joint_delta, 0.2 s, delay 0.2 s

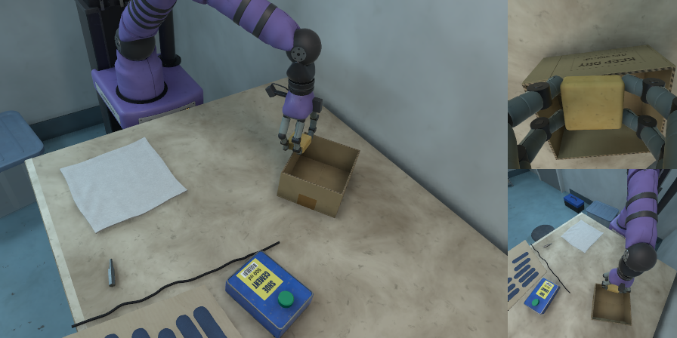R joints 1 37 33 80 -22 62 -82, 607 197 133, 11 5 -99, -44 90 0, 49, tips 18 -32 146, 18 33 146, -18 33 146, -18 -32 146. Torso joints 380. Camera 1158 -376 801, -55 44 -71, 56 83 8

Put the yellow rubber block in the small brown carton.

R458566501385476530462485t500514496i500479494m500479495r500520495
